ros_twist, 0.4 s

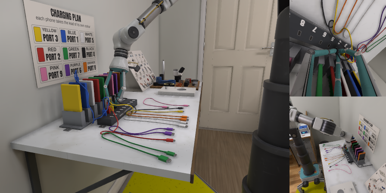R 580 -141 53, 5 32 -95, -5 95 32, 0, tips 0 -10 196, 4 3 200, -2 3 201. Base. Camera 214 562 286, 30 -92 -25, -95 -30 -2

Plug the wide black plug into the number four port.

twist: {linear: {x: -0.001, y: 0.001, z: -0.008}, angular: {x: 0.00, y: 0.00, z: 0.00}}
gripper: {position: 0.074}
thumb: {thumb_x: 0.000, thumb_y: 0.000, thumb_z: 0.000}
index: {index_x: 0.000, index_y: 0.000, index_z: 0.000}
middle: {middle_x: 0.000, middle_y: 0.000, middle_z: 0.000}
cmd_vel: {linear: {x: 0.000, y: 0.000}, angular: {z: 0.000}}
